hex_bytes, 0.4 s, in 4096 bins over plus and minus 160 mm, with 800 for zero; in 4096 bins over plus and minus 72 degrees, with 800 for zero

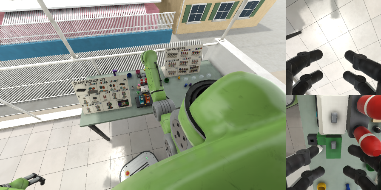R 77 611 531, 17 98 6, -24 -2 97, 43, tips 19 -29 146, 18 30 146, -18 23 146, -18 -22 145. L -549 705 -85, -1 100 -1, -31 -1 -95, 32, tips 18 24 147, 18 -24 147, -18 -24 146, -18 24 147. Base. Camera 849, 0 82 58, 100 0 0

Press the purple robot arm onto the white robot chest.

8988674A07D180C69EACD8008008008007EF8078008008008007EE80A800800800800800800BF6800800800800800800800800800800800800800800800
